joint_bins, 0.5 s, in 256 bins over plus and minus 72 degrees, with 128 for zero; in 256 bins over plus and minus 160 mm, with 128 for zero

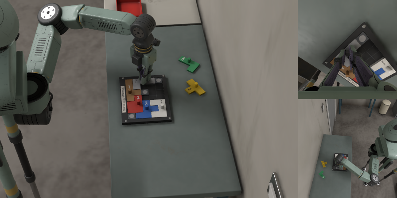R joints -79 104 73 112 70 100 -77, 628 150 935, 0 0 -100, 65 -76 0, 10. Torso joints 590. Base. Camera 426 -1115 2262, 11 65 -75, 98 -17 0

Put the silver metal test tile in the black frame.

128 128 128 128 128 128 128 44 128 128 128 128
